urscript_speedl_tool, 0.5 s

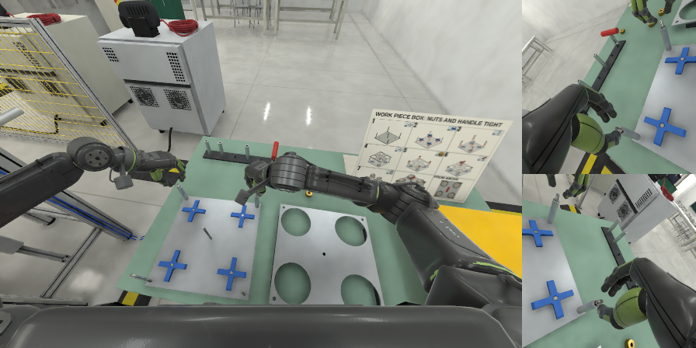R -15 467 307, -1 100 5, -55 -5 83, 19, tips 15 30 124, 24 64 125, 6 65 125, -10 40 63, -21 39 59. L -284 466 339, 2 100 3, -72 4 -69, 20, tips 16 -29 124, 23 -65 125, 7 -65 125, -10 -41 65, -22 -39 59. Base. Head 0 52. Camera 592, 0 79 62, 100 0 0

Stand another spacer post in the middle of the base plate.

speedl(in_tool([0.000, 0.001, -0.028, 0.00, 0.00, 0.00]), a=5) # right
rq_move(205) # right
set_thumb([0.000, 0.000, 0.000]) # right
set_index([0.000, 0.000, 0.000]) # right
set_middle([0.000, 0.000, 0.000]) # right
set_ring([0.000, 0.000, 0.005]) # right
set_little([0.000, 0.000, 0.000]) # right
speedl(in_tool([-0.001, -0.002, -0.027, 0.00, 0.00, 0.00]), a=5) # left
rq_move(197) # left
set_thumb([-0.001, 0.004, 0.000]) # left
set_index([-0.002, -0.003, 0.000]) # left
set_middle([0.000, -0.004, 0.000]) # left
set_ring([0.000, 0.002, 0.002]) # left
set_little([0.000, 0.000, 0.000]) # left
set_base([0.000, 0.000, 0.000])
set_head([0.00, 0.00])
